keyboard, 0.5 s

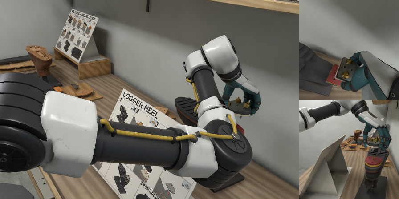R 281 388 741, 0 100 0, 93 0 38, 59, tips 14 9 124, 22 84 125, 4 81 126, -13 84 122, -28 77 109. Base. Camera 658, 2 44 90, 100 -4 0

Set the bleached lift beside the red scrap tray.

> d2 r1 x15
